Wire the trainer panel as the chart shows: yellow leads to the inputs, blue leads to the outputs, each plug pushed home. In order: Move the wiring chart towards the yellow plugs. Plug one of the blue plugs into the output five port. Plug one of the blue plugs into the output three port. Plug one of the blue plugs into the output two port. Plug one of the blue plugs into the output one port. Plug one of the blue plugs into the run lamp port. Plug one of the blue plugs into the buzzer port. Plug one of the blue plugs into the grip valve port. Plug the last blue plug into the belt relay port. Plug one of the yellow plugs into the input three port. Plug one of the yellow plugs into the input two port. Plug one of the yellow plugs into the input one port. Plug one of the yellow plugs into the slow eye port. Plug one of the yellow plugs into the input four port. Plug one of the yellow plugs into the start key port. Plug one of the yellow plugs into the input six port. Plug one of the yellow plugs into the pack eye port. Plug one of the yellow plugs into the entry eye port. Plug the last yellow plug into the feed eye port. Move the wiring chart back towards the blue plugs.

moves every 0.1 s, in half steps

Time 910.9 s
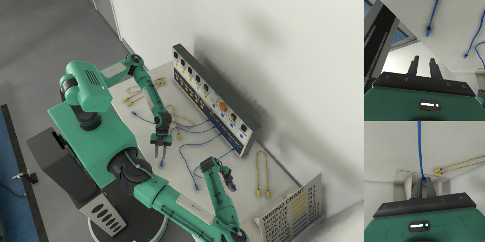C556 R566804355561577480531500595013e541728279 L471807397490577436599500485030e432743510

R482466568500468500500
R482466571500468500500
R478468575500468500500
R476468578500468500500e524494542
R475468583500470500500
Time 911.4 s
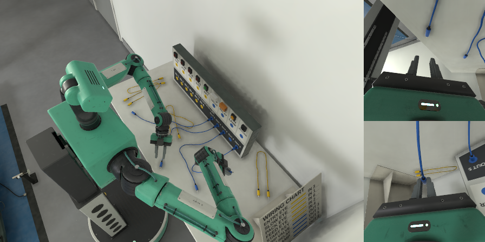C556 R561796374564577499502500600013e546728288 L471808397490577436599500485030e432743510

R476468585500470500500
R473468586502468501500
R472468588503468499500e523490560
R470468589501470498500
R472468588500470500500
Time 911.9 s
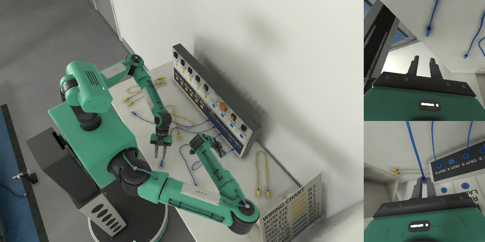C556 R555789395563576516476500597013e553726303 L471808396490577436599500485030e432744510

R473468586500468500500
R474472584500470500500
R485480579500474500500e513488554
R498490575502478501500
R516500565502484501500
